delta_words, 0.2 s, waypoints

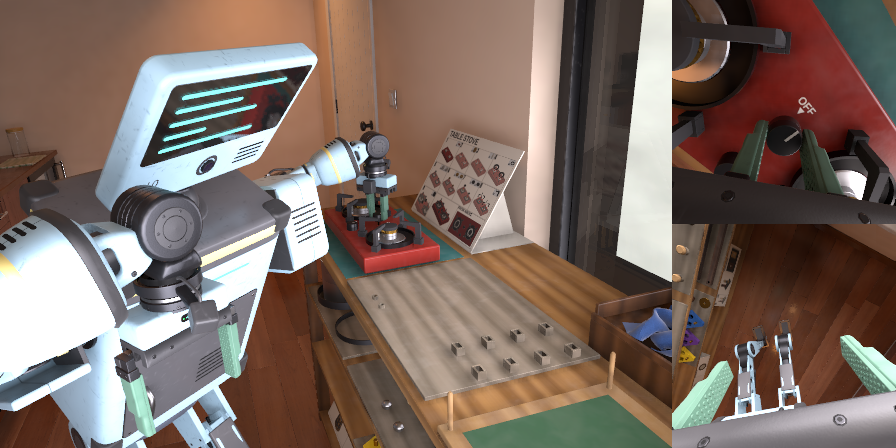R -195 370 502, 0 100 0, -63 0 -78, 110. L 85 497 1457, 0 100 0, 78 0 -63, 33. Base. Camera 1479, -3 33 94, 100 8 0

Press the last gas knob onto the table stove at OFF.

R right 0 L down 3 close 33 B500500500
